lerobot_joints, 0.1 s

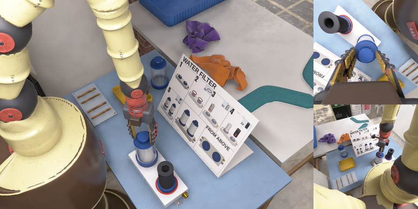R joints 6 19 22 135 -1 4 119, 355 -36 203, 0 0 -100, -82 57 0, 60. Torso joints 406. Camera 250 -620 1134, 17 59 -79, 93 -35 -6
{"j1.pos": 6.4, "j2.pos": 19.0, "j3.pos": 21.6, "j4.pos": 135.0, "j5.pos": -1.0, "j6.pos": 4.3, "j7.pos": 119.3, "grip.pos": 45, "t1.pos": 405.5}

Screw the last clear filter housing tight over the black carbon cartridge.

{"j1.pos": 6.3, "j2.pos": 18.6, "j3.pos": 21.4, "j4.pos": 135.2, "j5.pos": -1.1, "j6.pos": 4.7, "j7.pos": 119.3, "grip.pos": 45, "t1.pos": 405.6}
